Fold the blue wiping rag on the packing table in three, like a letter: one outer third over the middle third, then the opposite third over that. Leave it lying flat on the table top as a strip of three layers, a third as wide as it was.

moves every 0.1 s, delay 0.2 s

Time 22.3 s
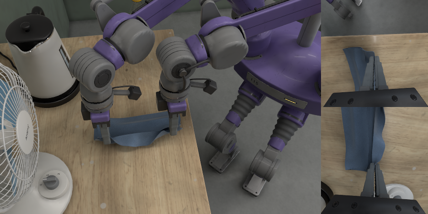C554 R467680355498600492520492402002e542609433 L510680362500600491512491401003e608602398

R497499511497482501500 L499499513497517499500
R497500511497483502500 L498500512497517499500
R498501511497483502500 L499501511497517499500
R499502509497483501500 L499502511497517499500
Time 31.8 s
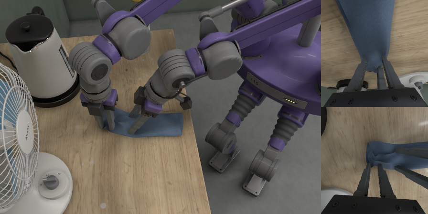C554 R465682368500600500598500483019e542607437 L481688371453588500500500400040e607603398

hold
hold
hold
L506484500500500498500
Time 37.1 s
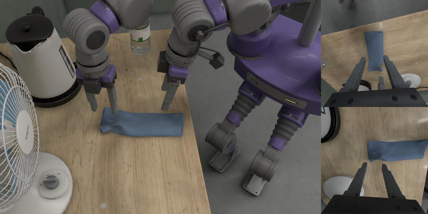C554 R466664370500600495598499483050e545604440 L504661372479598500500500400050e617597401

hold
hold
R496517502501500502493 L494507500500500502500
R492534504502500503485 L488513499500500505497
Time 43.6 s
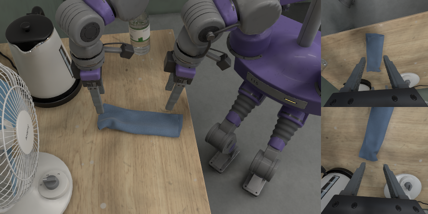C554 R464661370500600500508500400050e542607438 L507661372475597500500500400050e622595402

hold
hold
hold
hold
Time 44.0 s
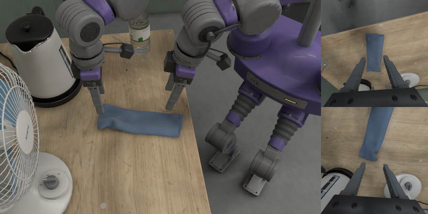C554 R464661370500600500508500400050e542607438 L507661372475597500500500400050e622595402

done
